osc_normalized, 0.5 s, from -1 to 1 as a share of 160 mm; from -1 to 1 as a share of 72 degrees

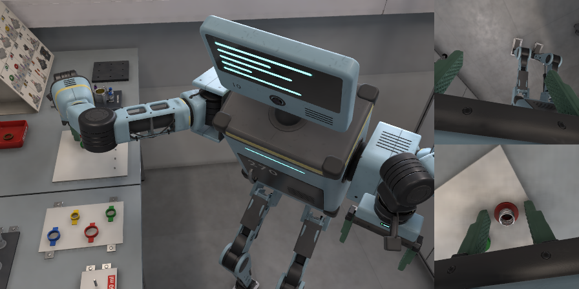R 215 -703 18, -1 0 -100, -92 -40 1, 46. L 319 292 244, 0 0 -100, 0 -100 0, 110. Base. Camera 909 260 951, -65 -38 -66, -53 85 3

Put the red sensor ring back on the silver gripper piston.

[-0.003, 0.004, 0.000, 0.002, 0.001, 0.001, 0.92, 0.000, 0.000, 0.000, 0.000, 0.000, 0.000, -1.00, 0.000, 0.000, 0.000]
